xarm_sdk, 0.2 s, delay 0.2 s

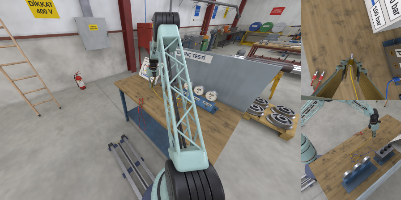R 832 -533 91, 12 -4 -99, -39 -92 0, 15. Base. Camera 45 155 716, 60 -50 -62, -65 -76 0
arm.set_servo_cartesian([832.2, -533.1, 91.4, -179.7, -7.3, -22.8])
arm.set_gripper_position(74)
base.move(0.0, 0.0, 0.0)

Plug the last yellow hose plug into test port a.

arm.set_servo_cartesian([811.6, -562.1, 91.4, -180.1, -6.8, -40.0])
arm.set_gripper_position(39)
